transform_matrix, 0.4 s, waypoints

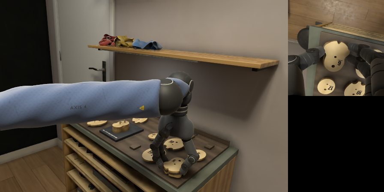R 743 -759 50, 2 -1 -100, 10 99 0, 50, tips 0 -37 176, 15 36 178, -15 36 178. Base. Camera 194 -953 441, 83 47 -28, 50 -86 4
matrix: -0.995 0.100 0.015 0.743 0.100 0.995 -0.006 -0.759 -0.016 -0.004 -1.000 0.050; gripper: 0.050; thumb: 0.000 -0.037 0.176; index: 0.015 0.036 0.178; middle: -0.015 0.036 0.178
base: 0.000 0.000 0.000

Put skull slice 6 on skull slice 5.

matrix: -0.995 0.100 0.014 0.801 0.100 0.995 -0.006 -0.642 -0.014 -0.005 -1.000 0.117; gripper: 0.036; thumb: 0.000 -0.024 0.173; index: 0.015 0.025 0.176; middle: -0.015 0.026 0.176
base: 0.000 0.000 0.001
